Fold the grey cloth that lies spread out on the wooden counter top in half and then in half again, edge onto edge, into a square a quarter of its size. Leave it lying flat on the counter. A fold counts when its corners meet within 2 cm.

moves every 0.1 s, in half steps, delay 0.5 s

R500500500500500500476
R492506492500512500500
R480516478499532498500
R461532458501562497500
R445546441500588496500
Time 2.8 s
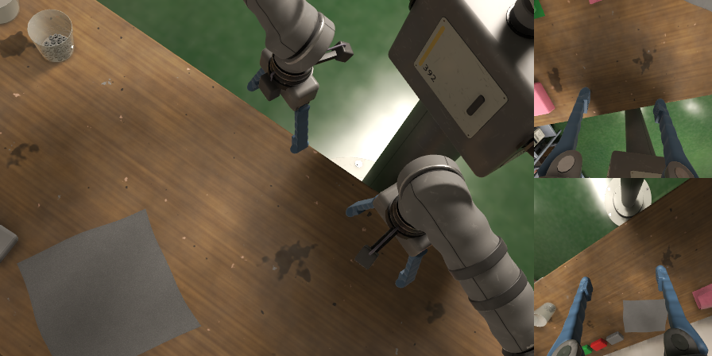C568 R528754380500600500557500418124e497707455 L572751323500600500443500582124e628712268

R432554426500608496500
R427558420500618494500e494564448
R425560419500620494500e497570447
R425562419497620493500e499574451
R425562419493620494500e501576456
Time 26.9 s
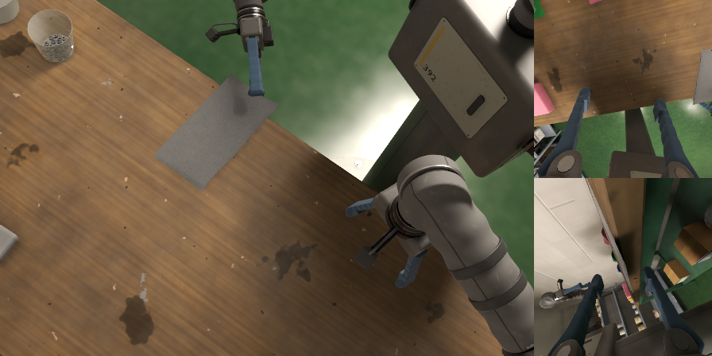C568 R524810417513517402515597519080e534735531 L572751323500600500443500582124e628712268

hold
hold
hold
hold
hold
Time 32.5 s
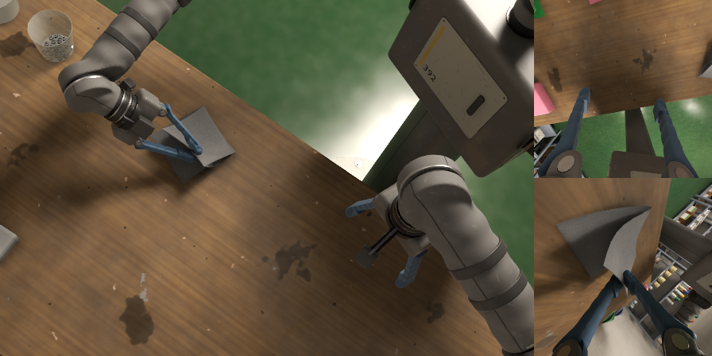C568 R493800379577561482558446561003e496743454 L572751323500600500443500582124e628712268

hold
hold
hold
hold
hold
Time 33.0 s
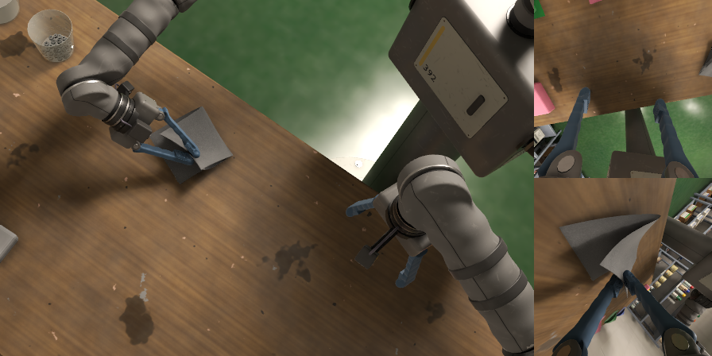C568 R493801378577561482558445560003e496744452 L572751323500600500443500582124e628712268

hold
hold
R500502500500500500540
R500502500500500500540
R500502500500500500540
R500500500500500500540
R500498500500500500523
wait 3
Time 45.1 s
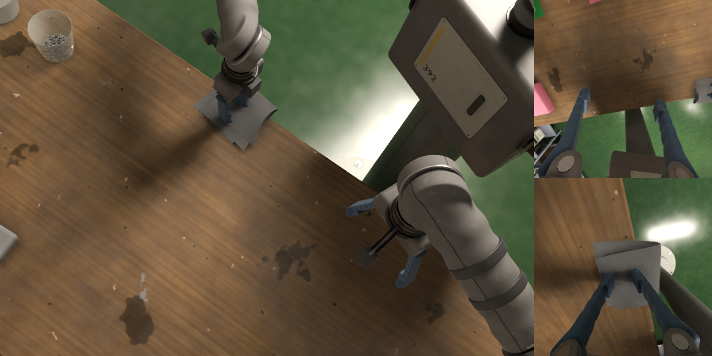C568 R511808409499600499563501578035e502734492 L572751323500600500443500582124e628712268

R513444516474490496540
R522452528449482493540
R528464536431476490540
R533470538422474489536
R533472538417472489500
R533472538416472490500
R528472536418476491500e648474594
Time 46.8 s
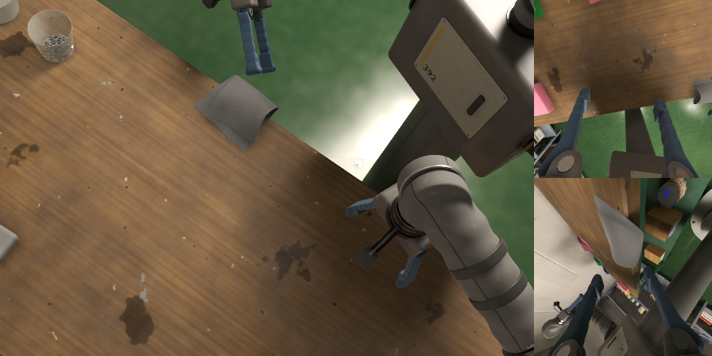C568 R525796427524542413536580548080e554730542 L572751323500600500443500582124e628712268

R483514444497506508500e418488459
R484504446e440494466
R490500461e462496477
R493500479
R499500492500502500500
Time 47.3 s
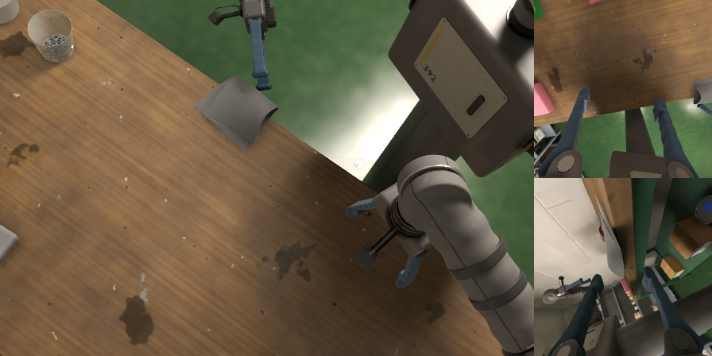C568 R526809426514519403516596521080e549736539 L572751323500600500443500582124e628712268

hold
hold
hold
R500500500500500500460
R500500500500500500460
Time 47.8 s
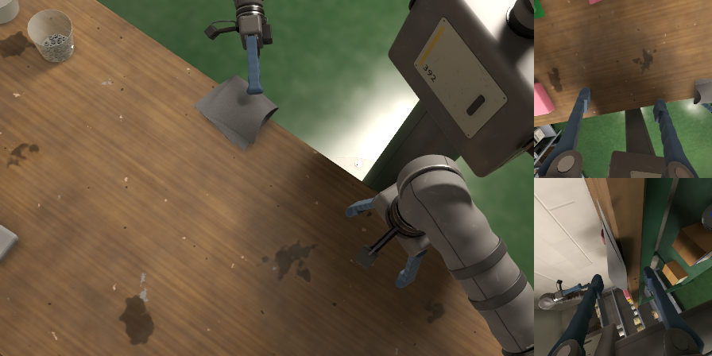C568 R524810418512519402515597520080e536735532 L572751323500600500443500582124e628712268

R500500500500500500460
hold
hold
R500500500500500500460
R500500500500500500467
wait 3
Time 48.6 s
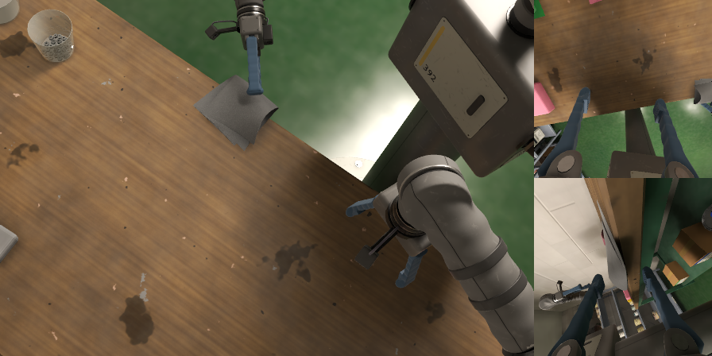C568 R524810418511518402515597520077e536735532 L572751323500600500443500582124e628712268

hold
hold
R500500500502500499500
R500492500511500491500
R499482498521500483500e535486522
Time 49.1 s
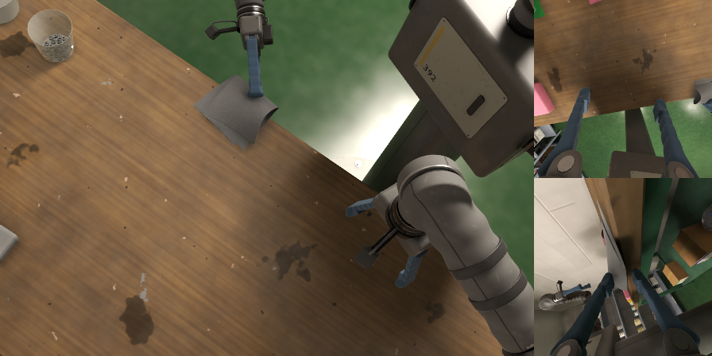C568 R524810418511518402515597520027e536735532 L572751323500600500443500582124e628712268

R497472499532500474500e540474524
R497466499541500468500e529462518
R495460498546500465500e517454510
R497456497547500463500e500452500
R494454496549502462500e488458492
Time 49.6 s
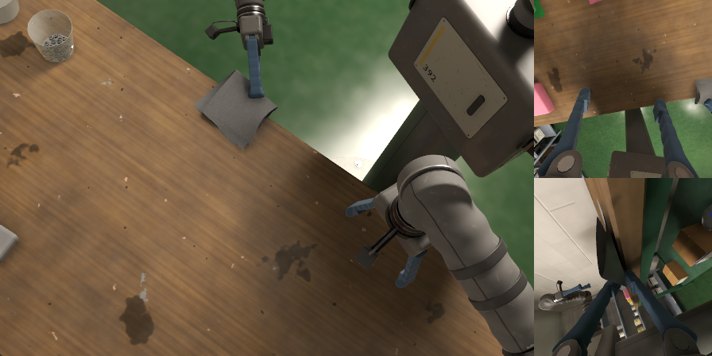C568 R524810418511519402515597520010e537735533 L572751323500600500443500582124e628712268

R494450492550500459500e474472485
R491442489556500457500
R488436488559500454500
R484432487562502452500
R482438484564502451500
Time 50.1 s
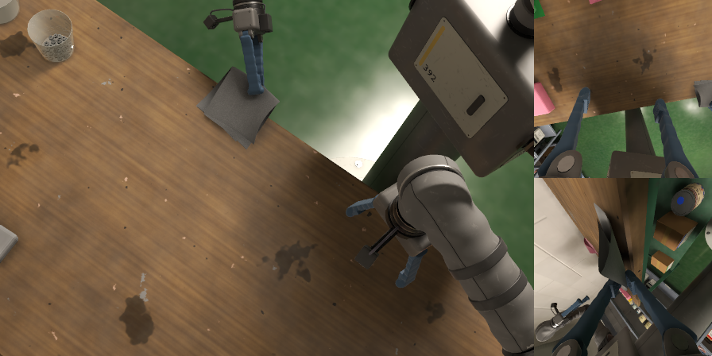C568 R523803417519543412535581547009e543727536 L572751323500600500443500582124e628712268

R481446480564502451500
R480454474564500451500
R480458472564500451500e390554371
R479468465563500450500e396538359
R474478459561500453500
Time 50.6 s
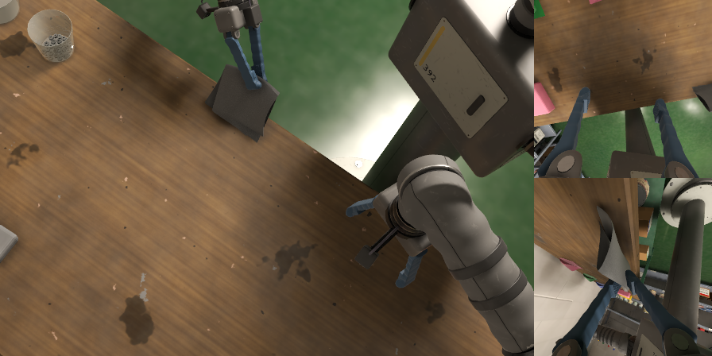C568 R522792416534564431553548570008e534727531 L572751323500600500443500582124e628712268

R473490457554498458500
R475496461544498466500
R482498473531498476500
hold
R496500495
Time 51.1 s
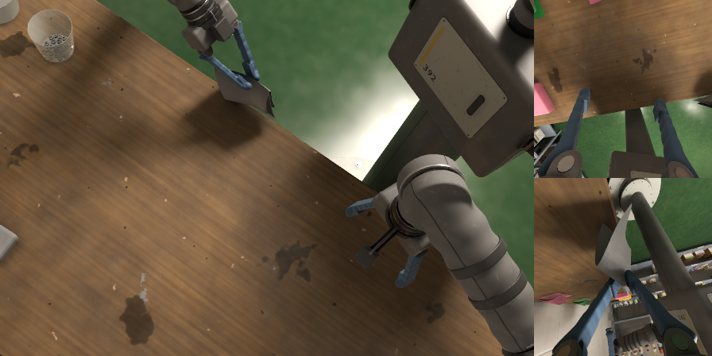C568 R518781410560572467560486578008e512740508 L572751323500600500443500582124e628712268

hold
hold
hold
hold
hold
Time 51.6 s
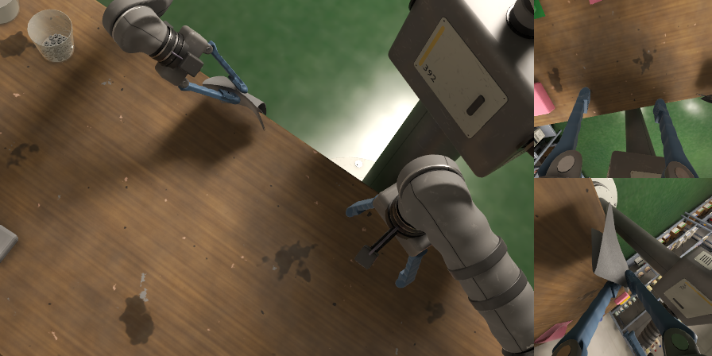C568 R513779403576563488552450569008e501742486 L572751323500600500443500582124e628712268

hold
hold
hold
hold
hold
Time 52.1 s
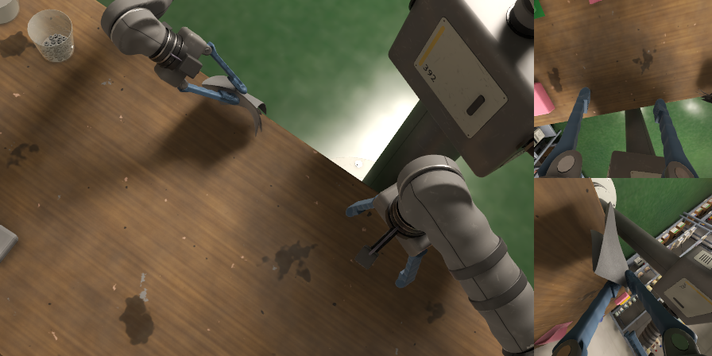C568 R513779403576563488552450569008e501742485 L572751323500600500443500582124e628712268

hold
hold
hold
hold
hold
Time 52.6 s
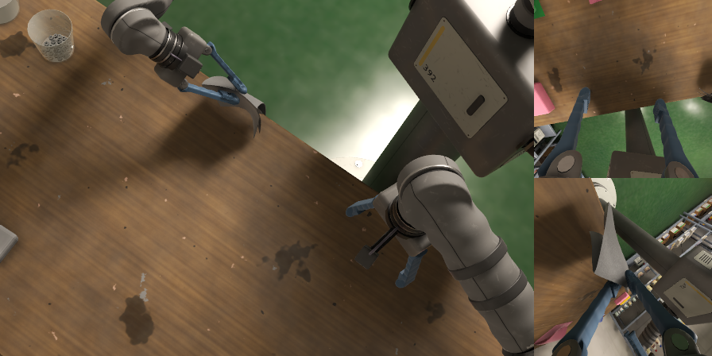C568 R513779403576563488552450569008e501742485 L572751323500600500443500582124e628712268

hold
hold
hold
hold
hold
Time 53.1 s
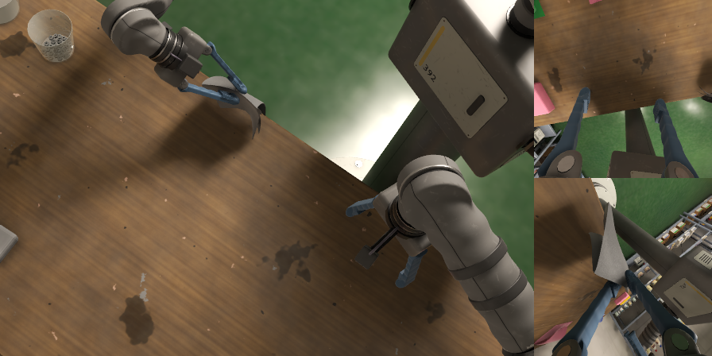C568 R513779403576563488552450569008e501742485 L572751323500600500443500582124e628712268

hold
hold
hold
hold
hold
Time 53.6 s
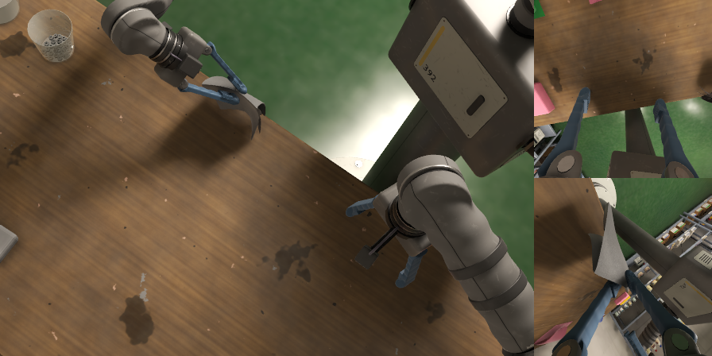C568 R513779403576563488552450569008e501742485 L572751323500600500443500582124e628712268

hold
hold
hold
hold
hold
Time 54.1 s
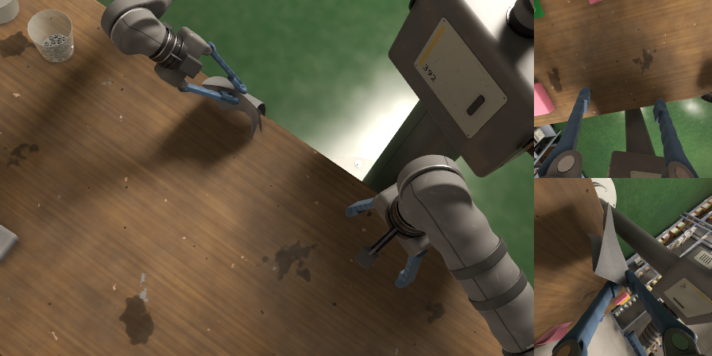C568 R513779403576563488552450569008e501742485 L572751323500600500443500582124e628712268

hold
hold
hold
hold
hold
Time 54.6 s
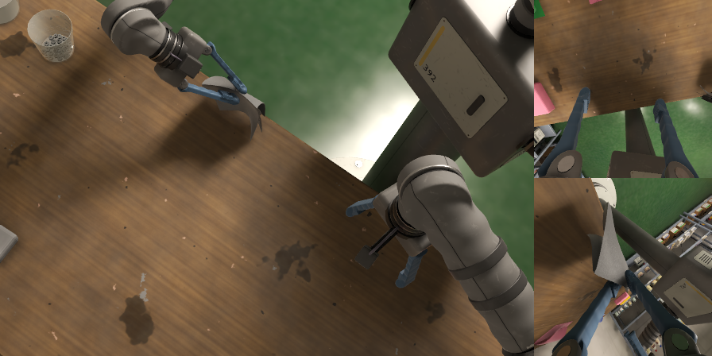C568 R513779403576563488552450569008e501742485 L572751323500600500443500582124e628712268

hold
hold
hold
hold
hold
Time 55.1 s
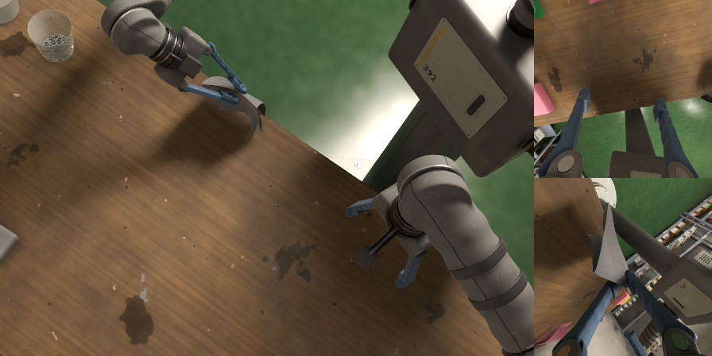C568 R513779403576563488552450569008e501742485 L572751323500600500443500582124e628712268

hold
hold
R501512502511500491500
R501526502521498483500
R497542493533498475500
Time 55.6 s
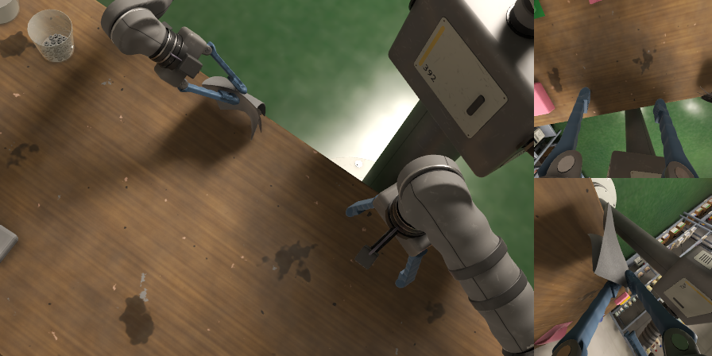C568 R513779403576563488552450569008e501742485 L572751323500600500443500582124e628712268

R489548483535496475500
R476544462526496480500
R463538444515498489500
R455530428504500498500
R451528423496500506500
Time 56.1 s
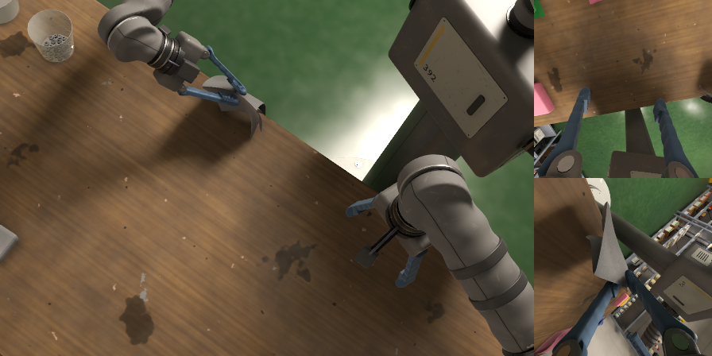C568 R513782403580559493549442565008e500742483 L572751323500600500443500582124e628712268

R451530423490500508500
R453538429488500512500
R459542439486500512500
R466540449484500513500
R473536461486500512500
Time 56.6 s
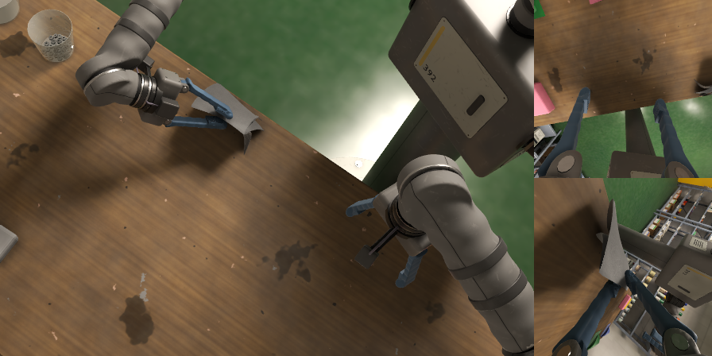C568 R507790394586551502541428557008e496744463 L572751323500600500443500582124e628712268

R480528472489502509500
R489518483
hold
hold
hold
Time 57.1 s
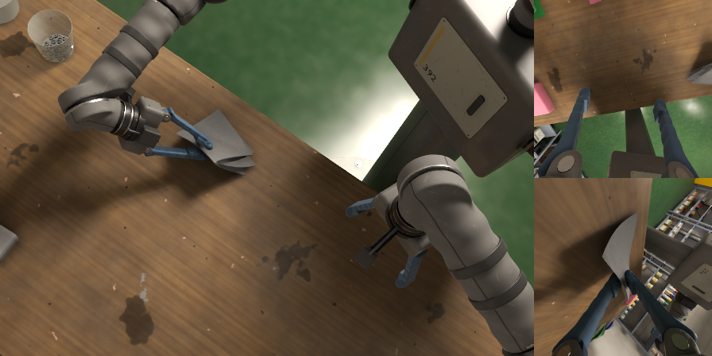C568 R498798380582557498545437563008e497745445 L572751323500600500443500582124e628712268

hold
R500502500498500501540
R500502500498500501540
R500500500500500500540
R498500501500500500540
R498500501500500500540
R500500500500500500533
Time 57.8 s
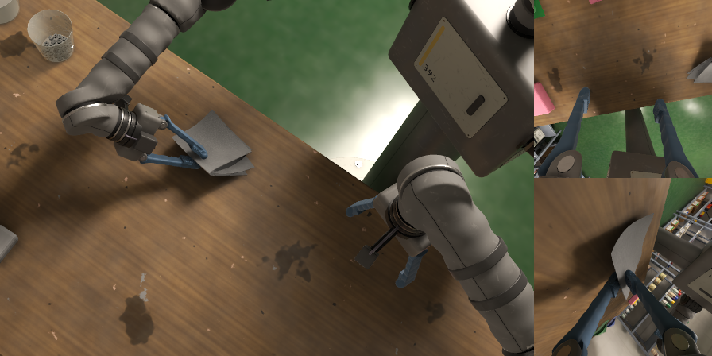C568 R496801377581559495548441565009e497746442 L572751323500600500443500582124e628712268

hold
hold
hold
hold
R497500497499498503500
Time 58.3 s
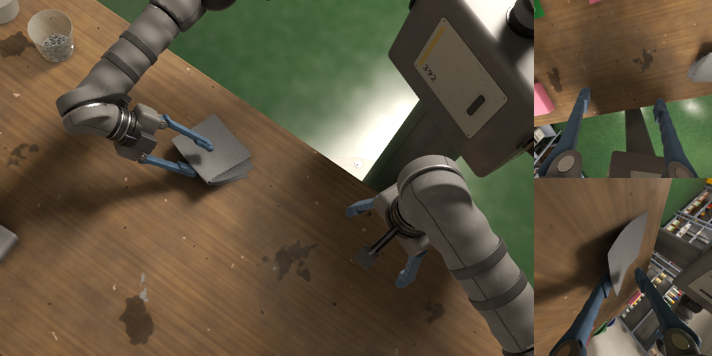C568 R496801377581559494548441565047e497746442 L572751323500600500443500582124e628712268

R483500479491496515500
R465500458482492529540
R447498435471488549540
R440492430465482562540
R452472457469476571530
R472452501480470576500
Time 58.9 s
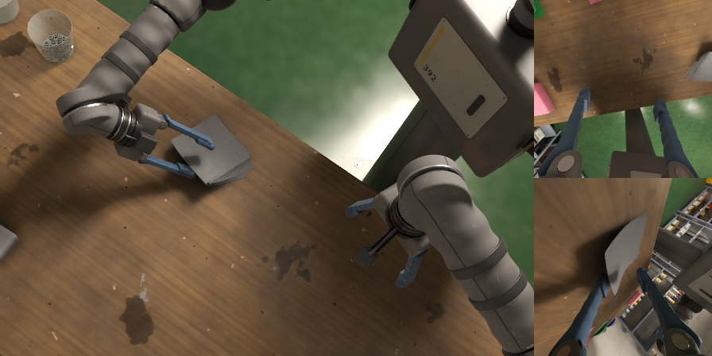C568 R496801377580559495548441565055e497746442 L572751323500600500443500582124e628712268

R492434538490468580500
R505428559497470577500
R520430574507486564500
R534436588514504548500
R539446588516518534500
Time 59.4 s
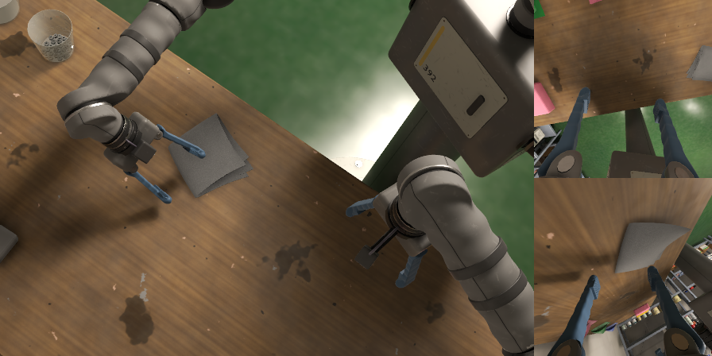C568 R487800366558581489554472579100e497742442 L572751323500600500443500582124e628712268

R533456575514520524500
R522474547511514515500
R513488525
R506498508504502500500
hold
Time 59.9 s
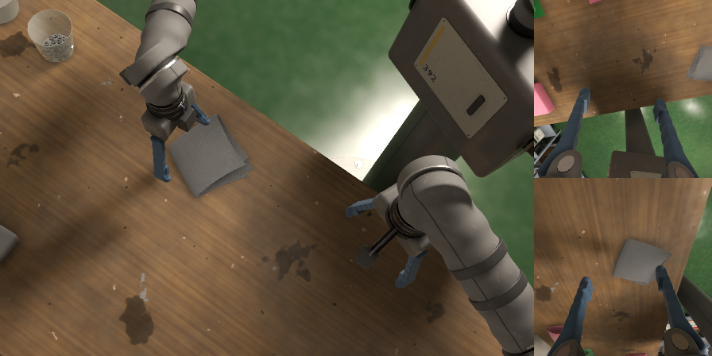C568 R488786378512599493549500587124e495729464 L572751323500600500443500582124e628712268

hold
R507506512486492504460
R513510525470482512460
R523518545450470521460
R529520553439462525500
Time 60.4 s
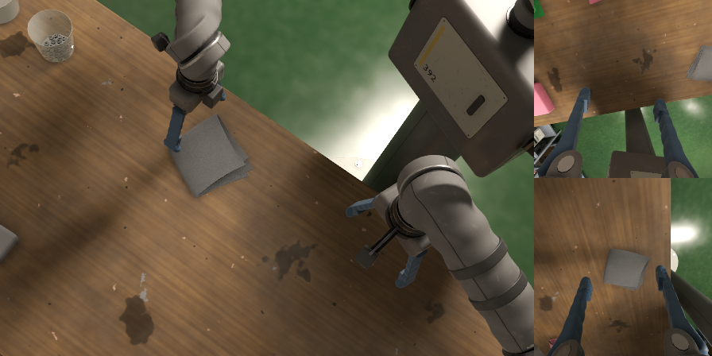C568 R492780388499600499557501582124e496724472 L572751323500600500443500582124e628712268

R535520559432460529500
R535518559431460527460
R535522553433466526460
R530530542434474523460
R525536533437482520460
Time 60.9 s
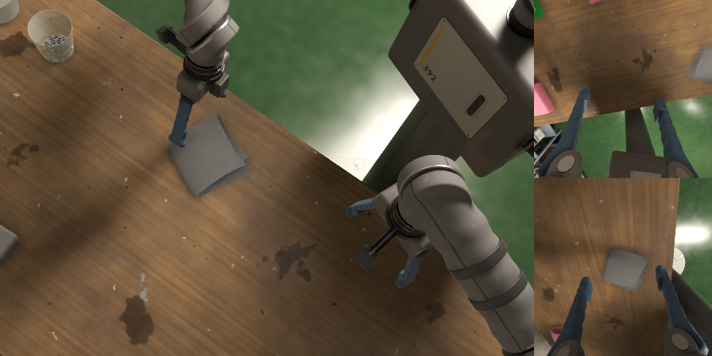C568 R494782391494599486549515586124e499728483 L572751323500600500443500582124e628712268

R518540527443490515465
R513540521449496513500
R507540517454500510500
R495534515467504509500e511486506
R490524513477506507500e494484496
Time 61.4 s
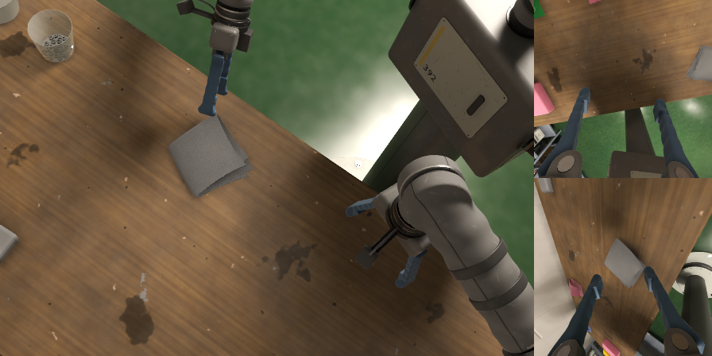C568 R501787402487578439519562576075e525732524 L572751323500600500443500582124e628712268

R498516505484502504500e485480489
R509512501487498501500e485486489
R511510500487496501500e488496492
R507512501487496501500
R503514501487498501500
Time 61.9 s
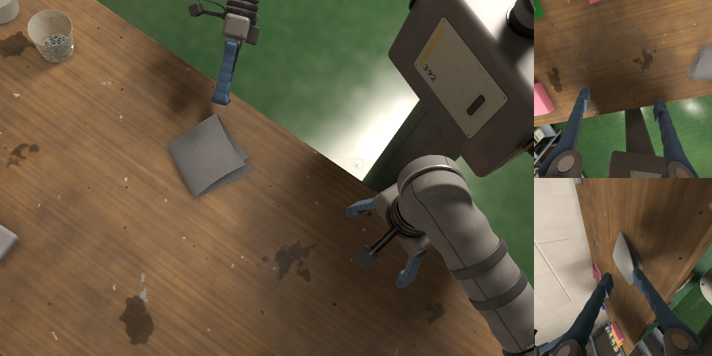C568 R504795407484550415509586549040e538726534 L572751323500600500443500582124e628712268

R503522501486500502500
R500522500486500504500
R500518500
hold
hold
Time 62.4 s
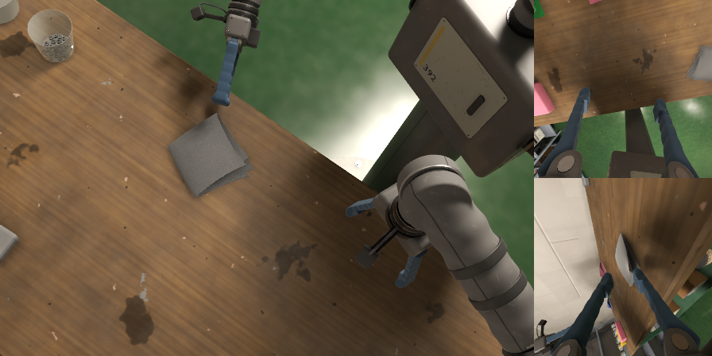C568 R504797408482541410507591540040e536724532 L572751323500600500443500582124e628712268

hold
R494502490499500498500
R487502479
R482504466497502499500
R482502458
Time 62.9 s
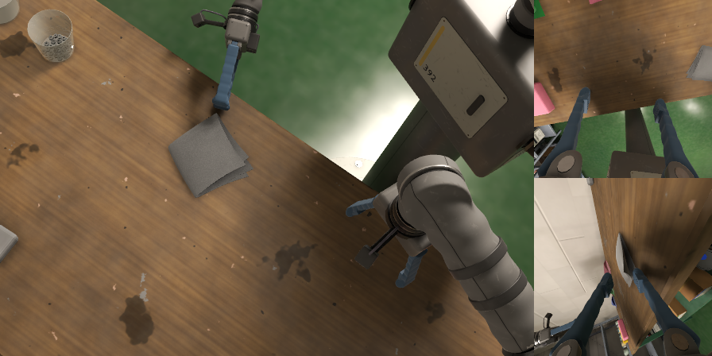C568 R504801408482533407506594533040e534728531 L572751323500600500443500582124e628712268

R487500453
R492498456500500500500
R498496464
R499494472
hold
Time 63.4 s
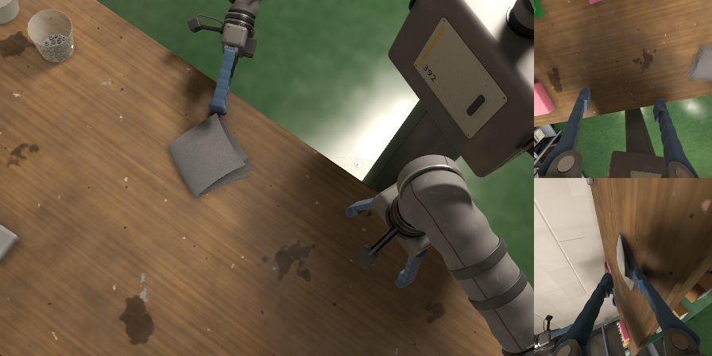C568 R502802404482533407507595532040e533731530 L572751323500600500443500582124e628712268

hold
hold
hold
hold
hold
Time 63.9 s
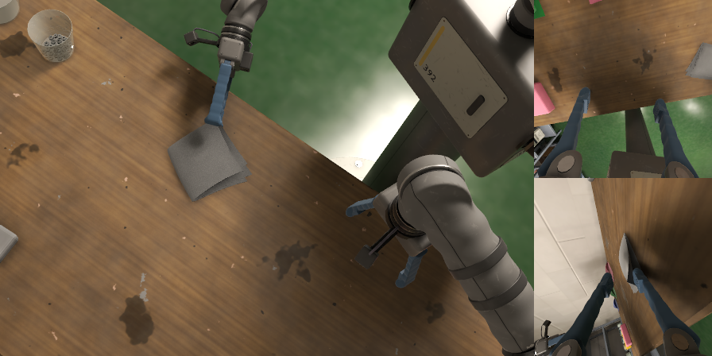C568 R501801396482532407507595532040e530738527 L572751323500600500443500582124e628712268

hold
Re505510502
hold
Re509514505
hold
Re510514504
hold
Re511518506
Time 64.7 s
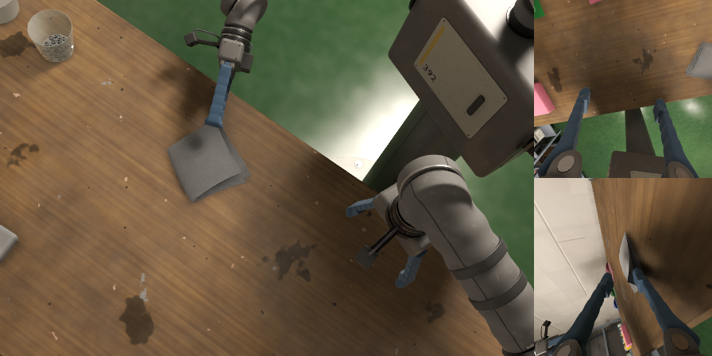C568 R501801395482532407507595532040e530739527 L572751323500600500443500582124e628712268

Re513518505
Re516522506
Re518526508
R500502496510500498500e528548510
R498504490524500494500e536574509
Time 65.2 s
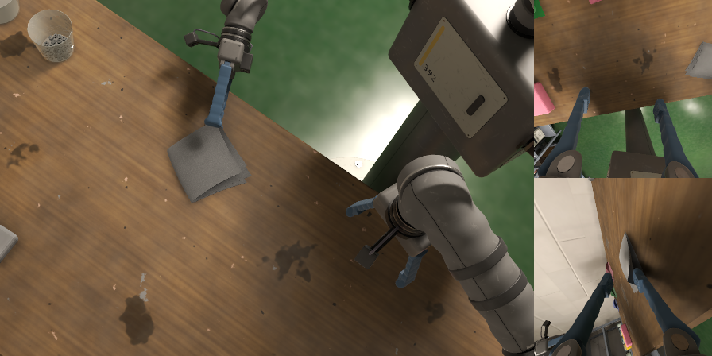C568 R501801395482532407507595532040e531741528 L572751323500600500443500582124e628712268

R497506488538500493500
R487508495549504493500
R487504495542504496500
R494502496526502496500
hold
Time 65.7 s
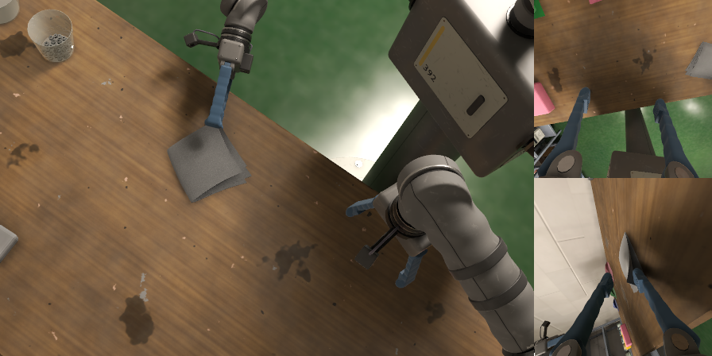C568 R502801395483534407507594533040e532742528 L572751323500600500443500582124e628712268

hold
R502500499500500500460
hold
hold
hold
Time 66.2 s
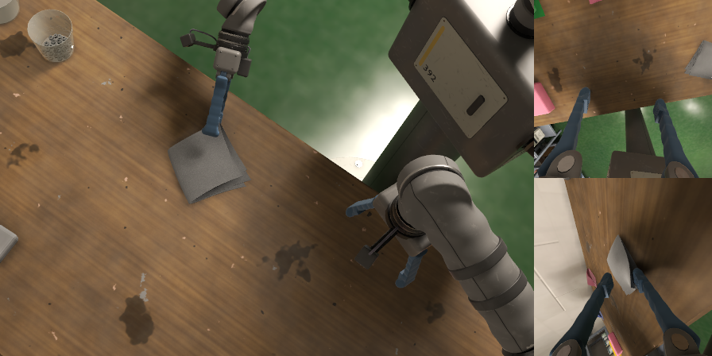C568 R500802393484558420511582556040e534756526 L572751323500600500443500582124e628712268

hold
hold
hold
hold
hold
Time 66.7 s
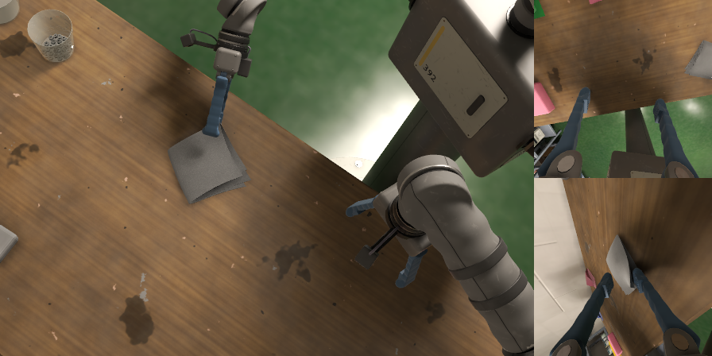C568 R501802393484558420511582557034e533756525 L572751323500600500443500582124e628712268

hold
hold
hold
hold
R497496499497504488500
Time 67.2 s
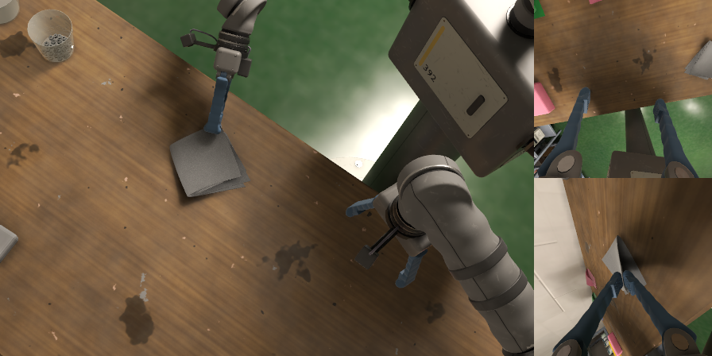C568 R501802393484558420511582557003e533756525 L572751323500600500443500582124e628712268

R497492497494508474500
R493486494490516454500
R492482492486522441500
R492478490484526431500
R490476491483528427500
R485472489486526426500
R479468487493524427500
R467462483507516428500e461534447
R457458479518508430500
